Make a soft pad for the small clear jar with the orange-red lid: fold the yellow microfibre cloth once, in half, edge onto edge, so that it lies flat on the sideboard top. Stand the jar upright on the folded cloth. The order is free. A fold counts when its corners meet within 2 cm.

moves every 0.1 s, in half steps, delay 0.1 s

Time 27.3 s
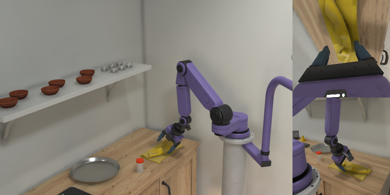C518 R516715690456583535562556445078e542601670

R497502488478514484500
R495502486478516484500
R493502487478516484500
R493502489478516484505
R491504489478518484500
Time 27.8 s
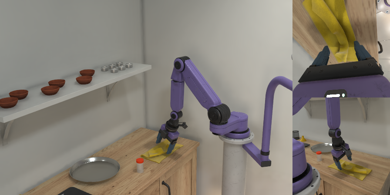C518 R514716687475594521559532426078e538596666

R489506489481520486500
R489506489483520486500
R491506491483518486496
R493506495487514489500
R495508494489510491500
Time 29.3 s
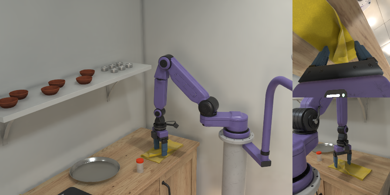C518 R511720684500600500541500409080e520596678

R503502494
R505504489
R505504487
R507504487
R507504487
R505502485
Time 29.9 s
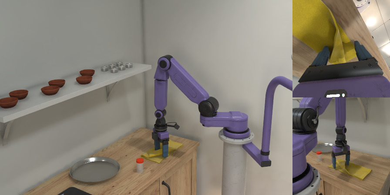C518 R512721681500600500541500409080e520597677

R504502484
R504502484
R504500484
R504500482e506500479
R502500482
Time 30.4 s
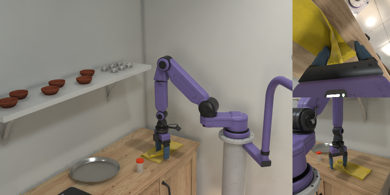C518 R513721676500600500541500409080e519597673

R502500482
R502500482e504500482
R502500482
R502498484
R504498484e506498483
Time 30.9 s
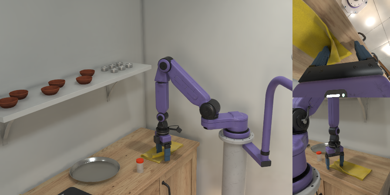C518 R514721671500600500541500409080e520597668

R502500484
R502502484
R502502484e504502484
R502500484
R504500484
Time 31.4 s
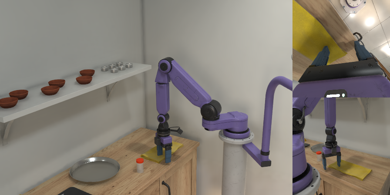C518 R514721667500600500541500409080e520597664

R504500484e506500483
R502500484
R503500486
R501500492
Re505500493
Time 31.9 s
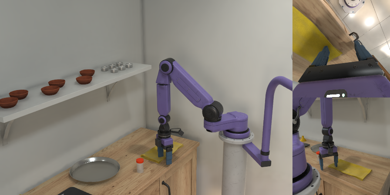C518 R515721662500600500541500409080e521597660

R500500500e508500495
hold
hold
R500498500500498500500e508500495
R498496500
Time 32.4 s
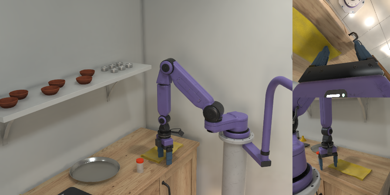C518 R515721662500600500542500409080e522597659

R496492498500498500500
R496490496500496500500e511492489
R491488493500494500500
R485488489500494500500
R479490486500494500500
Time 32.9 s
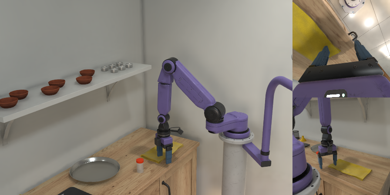C518 R514718661500600500545500411080e524595655

R472492483500494500500
R467494475500492500500
R463498471500492500500
R457502468500492500500
R453502466500492500500
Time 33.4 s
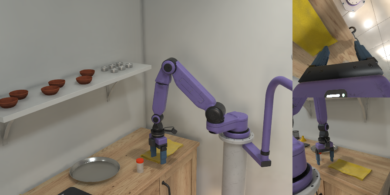C518 R506717656500600500551500414080e523595649

R450502465
R449502467
R453502468
R457500470
R461500474
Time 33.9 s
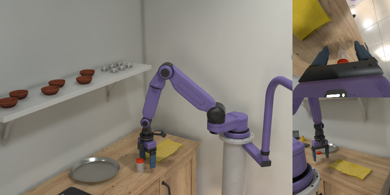C518 R491717645501600500554500416080e517599639

R468502479
R477502486
R485500491
R494500497
hold
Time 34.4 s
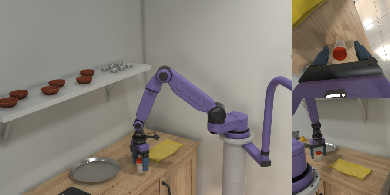C518 R484718641501600500554500416080e515601637

R500500500
hold
R500500500500500500496
R500500502
R498500504
R499500506
R500500504500500500496
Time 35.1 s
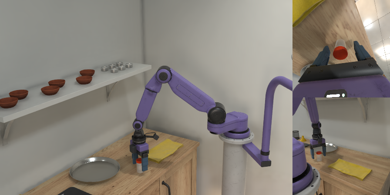C518 R484718642500600500554500416076e515601637

R500500502
R500500502500498500496
hold
R500500500500500500496
hold
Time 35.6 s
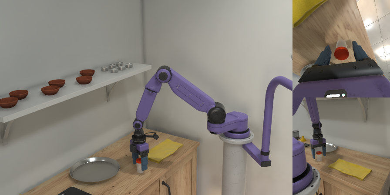C518 R484718642501600500554500416064e515601638

R500500498500500500496
hold
R500500500500500500496
hold
R500500500500500500496
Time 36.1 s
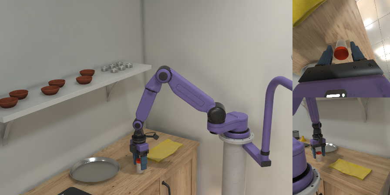C518 R484718642500600500554500416056e515601637

hold
R500500500500500500496
hold
R500500500500500500495
hold
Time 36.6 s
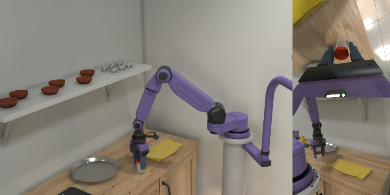C518 R484718642500600500554500416044e515601637

hold
R500500500500500500496
hold
R500500500500500500496
hold
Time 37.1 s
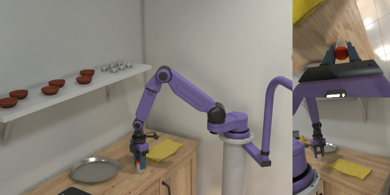C518 R484718642501600500554500416038e515601637

R500500500500500500496
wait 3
R500498500
R500494500
R502490502
R502488504
R505484508
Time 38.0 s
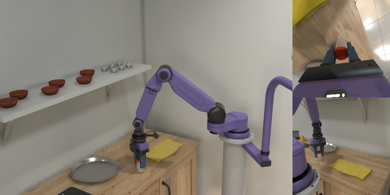C518 R485716642500600500554500416037e516599638

R507480511
R509480515
R512480521
R517480529
R522480536
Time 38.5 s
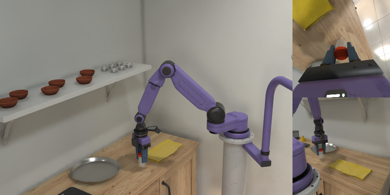C518 R488710648500600500554500416037e521594641

R526482544
R529484549
R533486555
R538488561
R540490564
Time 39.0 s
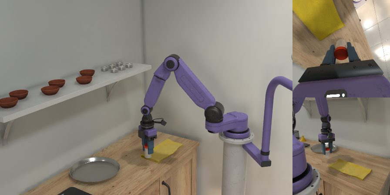C518 R495706660500600500554500416037e525590648

R540494564
R538500563
R538504563e518502540
R536506559
R531508555
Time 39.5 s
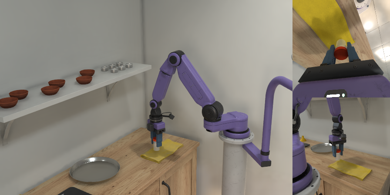C518 R507706679500600500554500416037e532588662

R529512549
R524514540
R519516530
R516514525
R512514519
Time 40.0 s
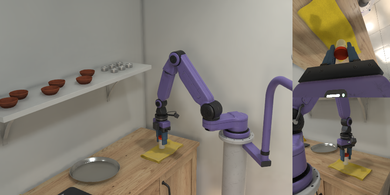C518 R514709690500600500554500416037e533590672

R507514513
R503512508
R502510504
R502508502
R500506500
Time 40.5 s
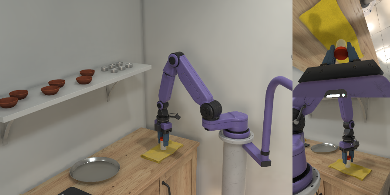C518 R515712692501600500554500416037e532592675

hold
hold
R500500500
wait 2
R500502500
R500504500
R500506500
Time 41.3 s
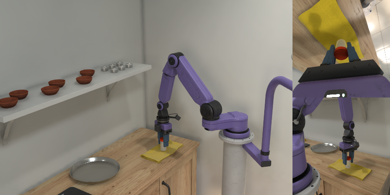C518 R515714692501600500554500416037e532593675

hold
R500504500
R500504502
hold
R500502500
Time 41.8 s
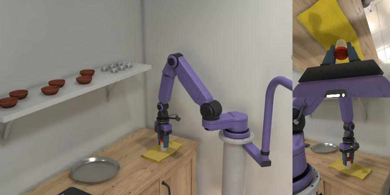C518 R515715692500600500554500416037e531594676

R500502498
R500502498
R500502500
R500502500
R500502500
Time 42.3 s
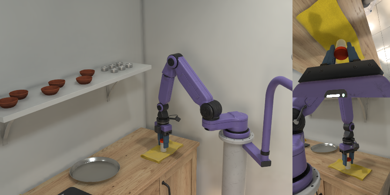C518 R515715692501600500554500416037e531595676

R500502500
R500502500
R500502500
R500504500
hold
hold
R500500500
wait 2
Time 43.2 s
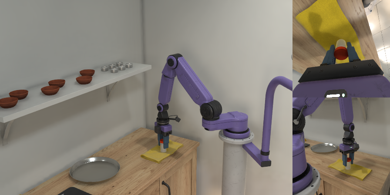C518 R515716692501600500554500416037e531595677

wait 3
R500502500500500500514
R500502500500500500505
hold
R500500500500500500496
R500498500500500500496
hold
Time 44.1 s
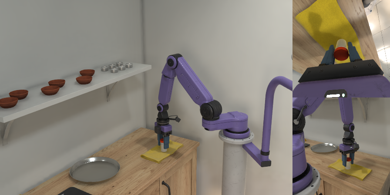C518 R515716692501600500554500416042e531595677

R500500500500500500508
hold
hold
hold
hold
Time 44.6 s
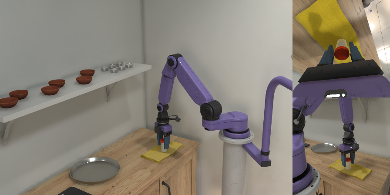C518 R515716692501600500554500416050e531595677

hold
R500500500500500500515
hold
hold
hold
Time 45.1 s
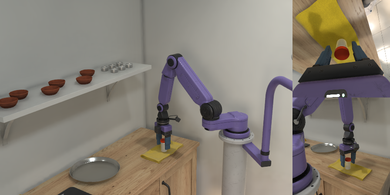C518 R515716692501600500554500416065e531595677

R500498500500500500515
R500494500
R500486498500500500510
R500478498
R500470498500500500504
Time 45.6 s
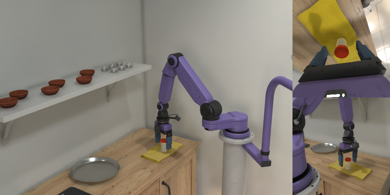C518 R515713692501600500554500416090e532593675

R498464500
R498460498
R497458492
R495456488
R494456484
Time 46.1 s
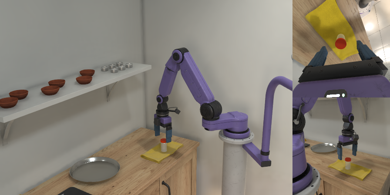C518 R514701690500600500554500416094e538585668

R494458480
R492460477
R489462471
R489464469
R489468465
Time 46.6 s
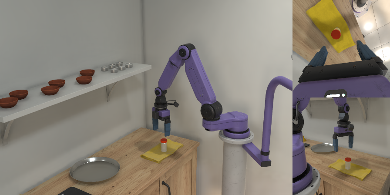C518 R512690683501600500554500416094e544579658

R488470461
R486474457
R484478455
R484480457
R484482457
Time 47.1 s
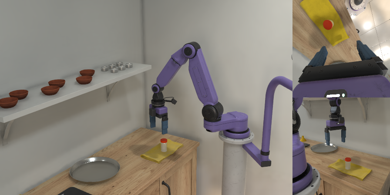C518 R508683671501600500554500416094e547576648

R486486461
R489488467
R489490473
R492494483
R495496490
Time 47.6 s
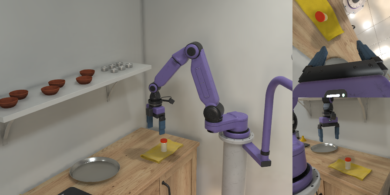C518 R505680663501600500554500416094e549576643

hold
R500500500
hold
hold
hold
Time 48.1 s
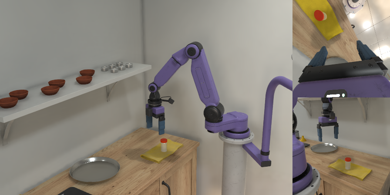C518 R504679663501600500554500416094e549576642

hold
hold
hold
hold
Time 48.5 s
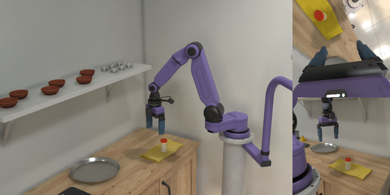C518 R504679663501600500554500416094e549576642

hold
hold
hold
hold
hold
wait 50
done
